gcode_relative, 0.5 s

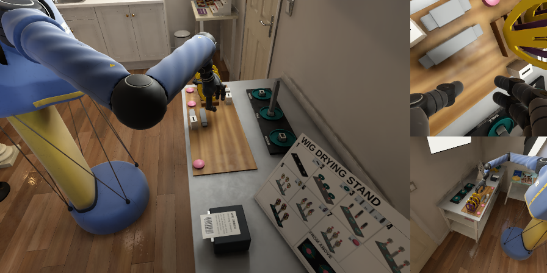R 721 -311 913, 33 21 -92, 69 62 39, 50, tips 0 -37 176, 15 35 178, -15 36 178. Base. Camera 335 -1175 1556, 25 69 -68, 93 -37 -2

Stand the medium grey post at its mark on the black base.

G91 G1 X-36.5 Y10.4 Z-12.7 A3.0 B21.1 C-37.0 S49.7
